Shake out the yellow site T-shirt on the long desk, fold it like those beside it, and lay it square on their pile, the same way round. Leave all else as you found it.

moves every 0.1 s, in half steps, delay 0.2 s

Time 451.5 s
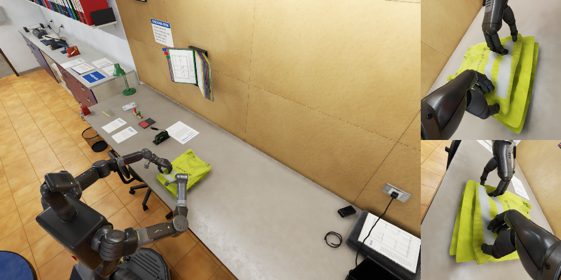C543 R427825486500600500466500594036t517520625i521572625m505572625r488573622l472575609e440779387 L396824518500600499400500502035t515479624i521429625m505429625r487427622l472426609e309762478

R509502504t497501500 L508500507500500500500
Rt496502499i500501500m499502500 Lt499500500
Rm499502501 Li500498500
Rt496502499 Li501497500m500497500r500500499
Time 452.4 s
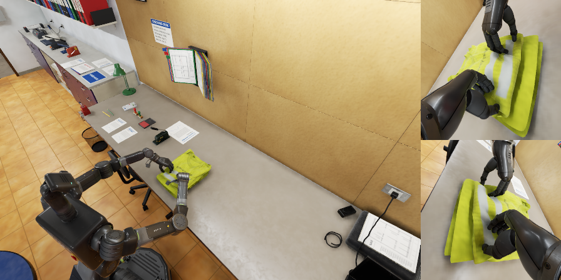C543 R429825488500600500466500594036t515521624i521572626m504572625r488573622l472575609e439778389 L398824519501600499400501502037t515479624i521428625m504427625r487427621l472425609e314762476

R501456494511510504500t499496500i500505500m500507500 L496450499501494487500i500493500m500494501r500497501
R496444493515514505500t501498500i501501500m500501500 L493440497500492484500t500502500i500498500m501499500
R493454487521518503500t502499501i501499500m500498500 L488450492502488479500t500499500i500502500m501502500
R489472486527522502500i500498500m500497500 L483468489502486473500i500503500m500503499
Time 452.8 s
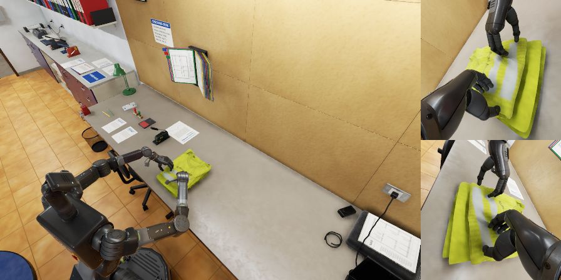C543 R430819488499600505471495596047t512517624i520578626m504580625r488577622l472579609e441778386 L398818520506600500400506499049t515484624i521420626m503420626r488422622l472422609e309761478

R483486479529524504500 L478486482503482469500i500503500
R473492471531526503500m500499500 L472494477505482468500e409520504
R468496466533526503500t501500500 L469496472505482468500m500501500
R466498469533526503500 L467496470505482468500
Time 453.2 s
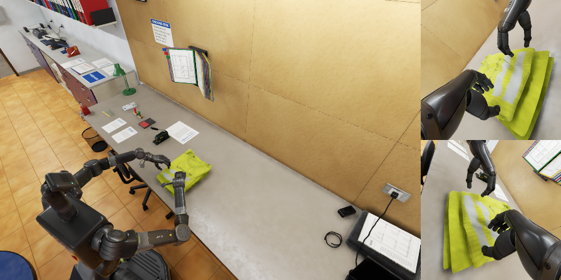C543 R427814485499597523486477596045t514517625i521577626m504577625r488577622l472579609e443783377 L396812517524597503404524489045t515483624i521423626m504423625r488423622l472422609e294763481

R469498472533526501500 L469498470505482468500
R470500476533526501500 L473498471505482468500
R475504479533526499500 L480502474505482468500
R478506482532526495500 L483506477510484469500
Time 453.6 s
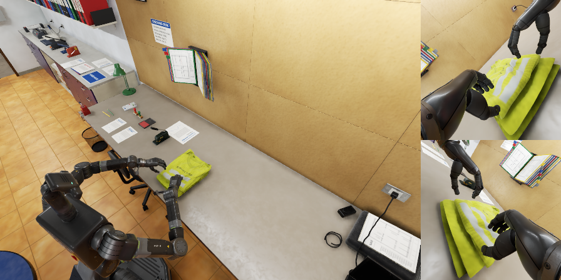C543 R421814480503590544503456590045t515517625i521577626m504577625r488577622l472579609e438794364 L390812513543590512413545479044t515483624i521424626m504424625r488423622l472422609e277767480

R480510486531528491500 L485512481512484471500
R483516487531528491500 L487518480512482471500
R485522489531528491500e353560475 L490526482512480469500
R488524490530528489500e333548484 L492530483512480471500
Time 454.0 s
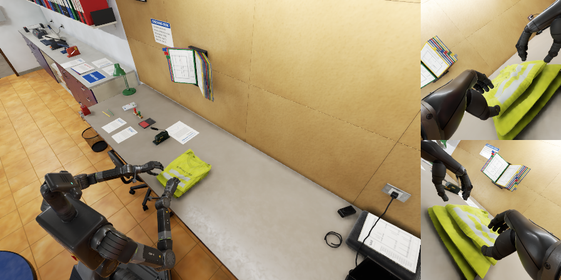C543 R418814478513579559515439578045t515517625i521577626m504577625r488577622l472579609e421809355 L388812509557579521425561474044t515483624i521424626m504424625r488423622l472422609e268784470

R488524492526526490500e327532497 L495530487513482475500
R489522494521520493500e344516508 L498528490510486479500
R493516497511512495500e396504511 L499518496506492489500
R498508500505506497500e451500509 L500508498503496495500
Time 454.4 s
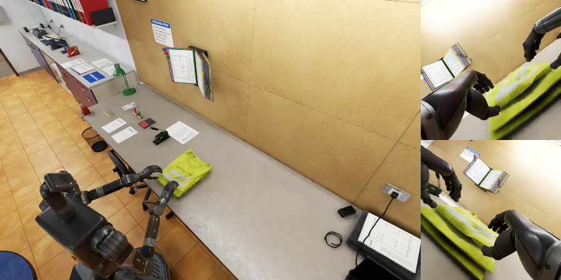C543 R416818477531564571525423558045t515517625i521577626m504577625r488577622l472579609e391819351 L387817506569563536444578471044t515483624i521424626m504424625r488423622l472422609e270804450

Re484500503
hold
hold
L502498500
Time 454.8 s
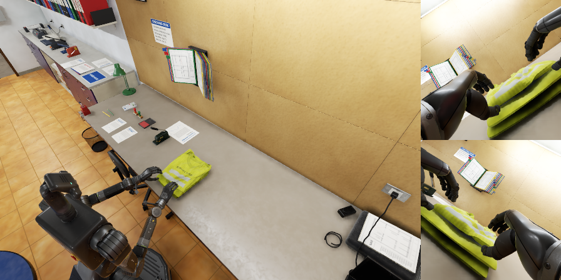C543 R415820477535560572526420554045t515517625i521577626m504577625r488577622l472579609e377820353 L386819506570560539448580471044t515483624i521424626m504424625r488423622l472422609e272808444

hold
L504500499
R502500498 L504500499
L504500499
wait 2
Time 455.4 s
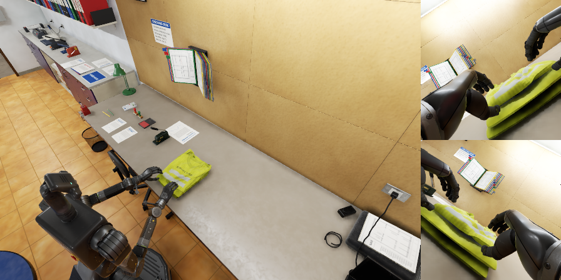C543 R415820477535560572526420554045t515517625i521577626m504577625r488577622l472579609e377820353 L387819506570560539448580471044t515483624i521424626m504424625r488423622l472422609e272809444

hold
R501500504 L502500500
R504502507e511500506 L504502501
R505504511e514500509 L509504502
R507506513e515500511 L511506504
R507510513e509498512 L513508505
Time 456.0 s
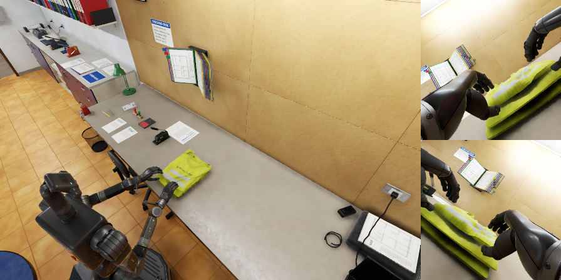C543 R415820478535560572526420554045t515517625i521577626m504577625r488577622l472579609e377820353 L387820506570560539448580471044t515483624i521424626m504424625r488423622l472422609e273809444

R507508513 L511506506
R507508513 L511506506
R507508515e509500514 L511506504
R505506513 L511506504
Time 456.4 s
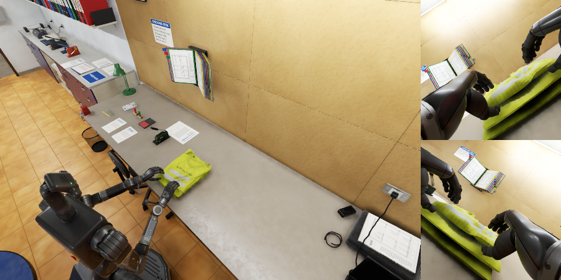C543 R417822480535560572526420554044t515518624i521577626m504577625r488577622l472579609e380819356 L390821507570560539448580471044t515483624i521424626m504424625r488423622l472422609e275808445

R505504511 L509506502t500501500
Lt500502500
Rt500496500 Lt500503500
hold
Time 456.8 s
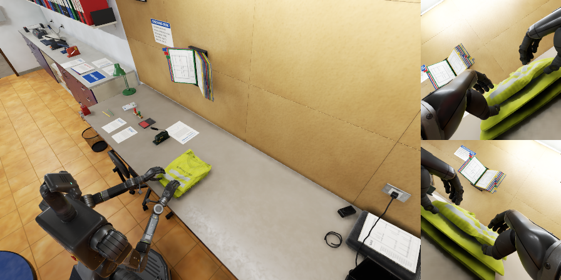C543 R417823483535560572526420554042t515520624i521577626m504577625r488577622l472579609e381819358 L391822508570560539448580471042t515481624i521424626m504424625r488423622l472422609e277808445

Rt499495500 Lt500504500
hold
R502500502t499494501e514500499 L502500502t500505501
R505500503 L505500503
R508502507 L509502504t500505501
R511504512t499494500e518498508 L512502508t500505500
R512504516e525496511 L515502511
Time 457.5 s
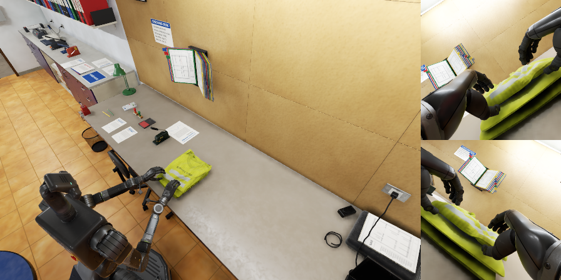C543 R418823483535560572525420554043t515518624i521577626m504577625r488577622l472579609e383819358 L392822508570560539448580471043t515482624i521424626m504424625r488423622l472422609e278808446

R514504515e525496511 L515502513
R513504513e521496512 L517502513
R513502513e521498512 L517502511
R513502513e521496512 L516502509
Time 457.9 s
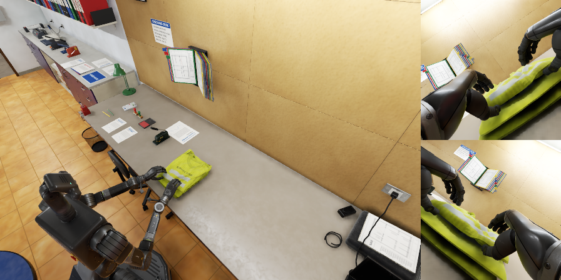C543 R419823486535560572526420554043t515518624i521577626m504577625r488577622l472579609e387819360 L394822510570560539448580471044t516482624i521424626m504424625r488423622l472422609e280807447

R511502514t500493501e521496512 L514502507t499505501
R508502510 L510502506
hold
hold
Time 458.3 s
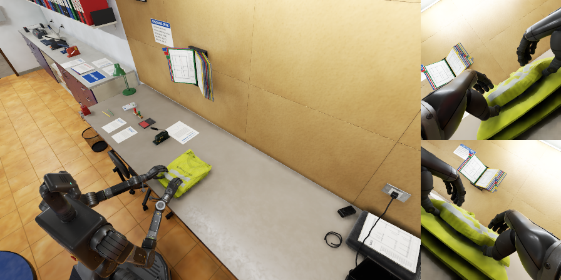C543 R421823488535560572526420554044t515518624i521577626m504577625r488577622l472579609e391818362 L397822512570560538448580471044t516483624i521424626m504424625r488423622l472422609e283806449

hold
R504498499507502496500t499494500e484502500 L502500502503500493500
R501496496513500493500 L500496500507500486500t499504500
R499496494517500492500 L498494500511500483500
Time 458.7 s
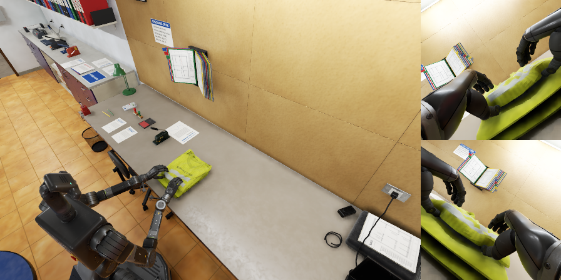C543 R422823489535560572526420554044t515517625i521577626m504577625r488577622l472579609e392818363 L397822512570560538448580471044t515483625i521424626m504424625r488423622l472422609e283806449

R499494494519500492500t498496500e507500492 L498492498510500481500t499503500
R499490494519500492500 L497490497510500481500
R499488496519500492500 L497490497510500481500t499500500
R499490496513500493500t499500500 L499492496508500488500t500497500
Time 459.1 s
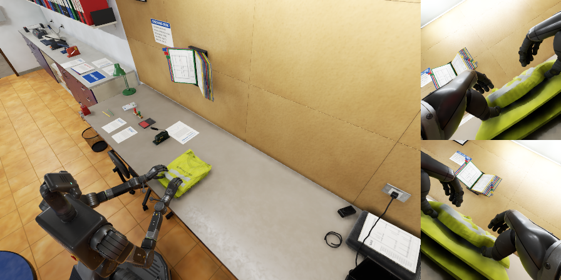C543 R422822488537553576523415548047t516515624i521577626m504577625r488577622l472579609e390818362 L397821512575552541454585475047t515485625i521424626m504424625r488423622l472422609e284807447

Rt500504500 L500496498t500496500
hold
Rt501504500
hold
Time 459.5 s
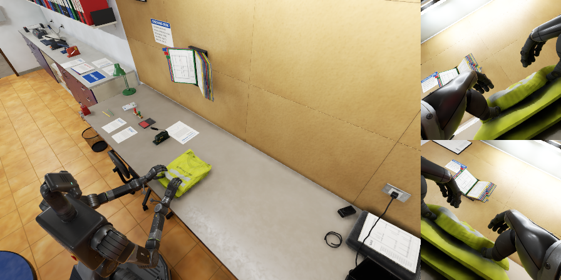C543 R422820488540543581518410539048t514513625i521577626m504577625r488577622l472579609e396817361 L397819512580542543463591480046t515485625i521424626m504424625r488423622l472422609e285808446

hold
hold
L500498498
L498498498
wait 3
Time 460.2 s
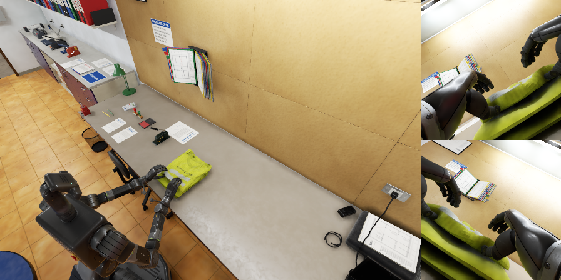C543 R421820488540543581518410539045t515517625i521577626m504577625r488577622l472579609e396817361 L396819512580542544463591480045t515483625i521424626m504424625r488423622l472422609e285808446

R500500500t500505500i500494500m500495500r500495500l501494500 L500500498t500494500i500505500m500505500r500505500l500505500
R500502498 L498502498
R500504498t500505500i500493500m500495500r500495500 L495504497t500494500i500505500m500505500r500506500l500505500
R499506496t500505500i500493500m500495500r500495500l500495500 L495504497t500494500i500506500m500505500r500506500l500505500
R497506495t500505500i500493500m500495500r500495500l500495500 L497504497t500494499i500506500m500505500r500506500l500505500
R495506495t500505500i500493500m500495500r500495500l500495500 L497506497t500494499i500506500m500505500r500506500l500505500
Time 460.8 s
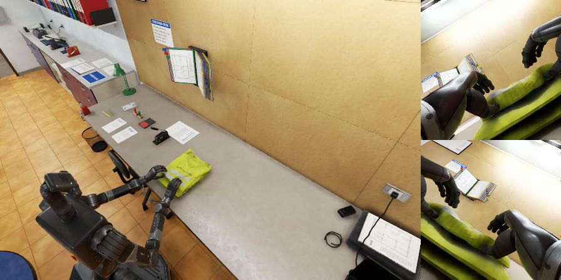C543 R421820488540543581518410539035t515521625i521571626m504572625r488572621l473573609e397817361 L396820512580542543463591480035t515478625i521428626m504429625r488428622l472426609e285808446

R495506495t500505500i500493500m500495500r500495500l500495500 L497506497t500494500i500506500m500505500r500506500l500505500
R497506497t500505500i500493500m500495500r500495500l500495500 L495508497t500496500i500506500m500505500r500506500l500505500
R499504496t500505500i500493500m500495500r500495500l500495500 L497506497t500496500i500506500m500505500r500506500l500505500
R500504498t500505500i500493500m500495500r500495500l500495500 L497506497t500495500i500506500m500505500r500506500l500505500
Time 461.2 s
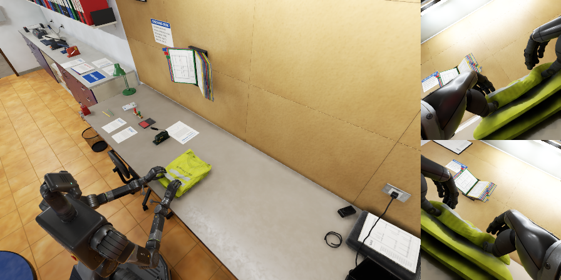C543 R421822487540543581518410539022t515526625i521562626m504566625r488566622l473567609e397817360 L395821511580542543463591480022t515471624i521436626m504435625r488435622l472432609e284809445

Rt500506500i500492499m500495500r500495500l500495500 Lt500495500i500507500m500505500r500506500l500505500
Rt500506500i500492499m500494500r500495500l500495500 Lt500495500i500507500m500505500r500506500l501506500
Rt500507500i500492498m500494500r500495500l500495500 Lt500493500i500508499m500506500r500506499l501506500
Rt500507499m500494499r500495500l500495500 Li500509499m500506500r500506499l500506500
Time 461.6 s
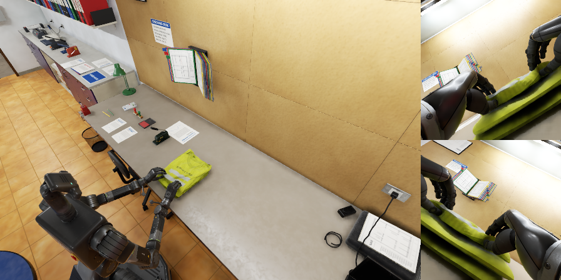C543 R421823487540543581518410539012t515531625i521555627m504561626r488560622l472562609e398817360 L395823511580542544463591480013t515468625i521441626m504440625r488441622l472438609e284809445

Rt499509499m500494500r500495500l500495500 Lt500492499i500509498m500506500r500506500l500505500
Rt499505498i500497499m500494499r500495500l500495500 Lt500496499m500507499r500505500l500505500
Rm500494499r500495500l500495500 Li499504499m500507499r500505500l500505500
Rt500509498m500498499r500495500l500496500 Lt501487497i499506498m501503498
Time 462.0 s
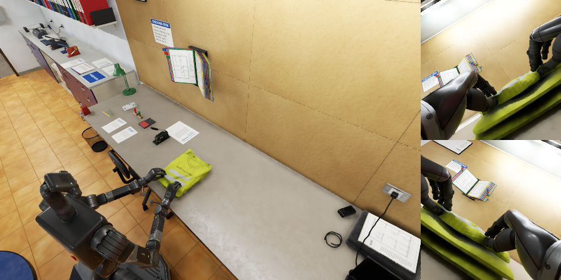C543 R421823487540543581518410539003t516534626i521551626m504554626r488554622l472555609e398817360 L395823511580542543463591480005t515466626i522447626m504446626r487449622l472446609e284809445

Rt500517496i499494498m500498498 Lt501480494i498510496m501504497
Rt501523493i499491496m501496497 Lt502473491i498513495m501505496
Rt501525491i499489495
hold
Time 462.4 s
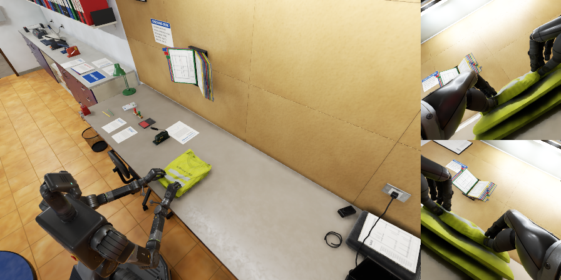C543 R421823487540543581518410539002t516534626i521550626m504552626r488548622l472549609e398817360 L395823511580542543463591480004t515467626i521449626m504448626r487452623l472451609e284809445

Rm500494497
R500498498i498487495
hold
hold
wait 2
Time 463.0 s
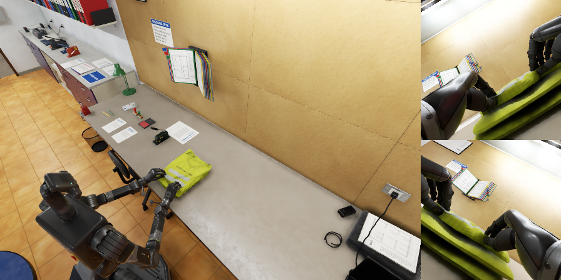C543 R421823487540543581518410539001t516536626i522552626m504553626r487548622l472549609e397817360 L395823511580542543463591480003t514466626i520449626m504448626r487451623l472451609e284809445

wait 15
R499498496 L498498498
R496498493 L497496495
R494500489 L492498492
R491498488 L490498490
R489498488 L489498488
R489496488 L492498490
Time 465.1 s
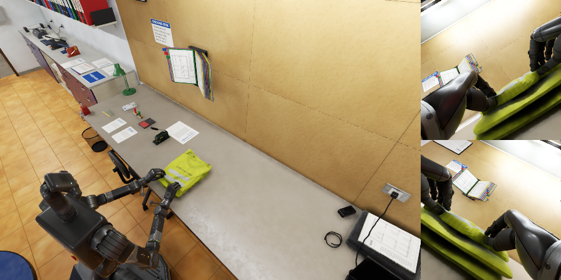C543 R420823486540543581518410539001t516536626i522552626m504553626r487548622l472549609e397817359 L394822510580542543463591480003t514466626i520449626m504448626r487451623l472451609e283809444

R489496488e506500489 L492498490
R489496488e512500489 L490498490
R489498488e512500489 L489498488
R487498488e508500490 L489498488
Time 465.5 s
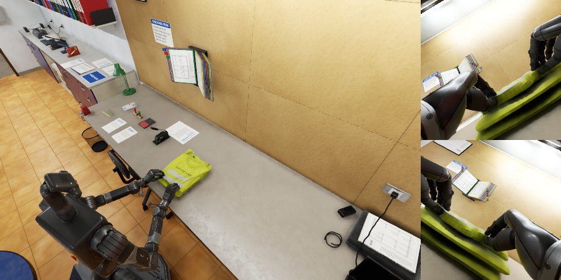C543 R418823483540543581518410539001t516536626i522552626m504553626r487548622l472549609e396818356 L392822508580542544463591480003t514466626i520449626m504448626r487451623l472451609e281810443

R490496490e508498492 L490496490
R492496492e511498494 L490498492
Re507498496
hold
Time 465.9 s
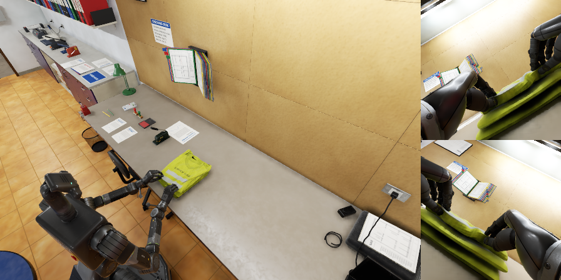C543 R416823481540543581518410539001t516536626i522552626m504553626r487548622l472549609e399818354 L390822506580542543463591480003t514466626i520449626m504448626r487451623l472451609e279811441

hold
hold
hold
hold
hold
